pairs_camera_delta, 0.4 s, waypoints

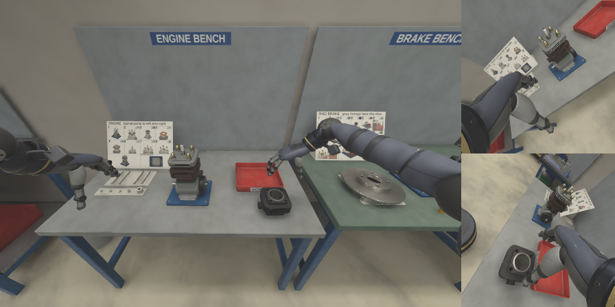R 214 82 606, -4 86 51, -99 -11 9, 96, tips 15 -12 123, 21 106 124, 4 106 125, -13 107 122, -28 104 102. L -364 95 428, 0 84 54, -9 54 -84, 96, tips 15 12 123, 21 -106 124, 4 -106 125, -13 -107 122, -28 -104 102. Base. Head 5 33. Camera 623, 0 -84 -54

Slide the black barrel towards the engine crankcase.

R: position x=-14 y=+73 z=+70 rotation rx=+2.1 ry=-6.7 rz=-6.7 thumb thumb_x=+0 thumb_y=+0 thumb_z=+0 index index_x=+0 index_y=+0 index_z=+0 middle middle_x=+0 middle_y=+0 middle_z=+0 ring ring_x=+0 ring_y=+0 ring_z=+0 little little_x=+0 little_y=+0 little_z=+0 | L: position x=+0 y=+0 z=+0 | base forward=+0 left=+0 turn_left=+0.0
